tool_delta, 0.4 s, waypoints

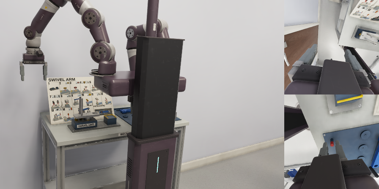R -18 476 1499, 0 100 0, -51 0 86, 27. L -533 240 1229, 0 100 0, 86 1 51, 94. Base. Camera 551, 2 23 97, 100 -7 0

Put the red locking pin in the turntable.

R497500505500500500500 L500499499 B500500500
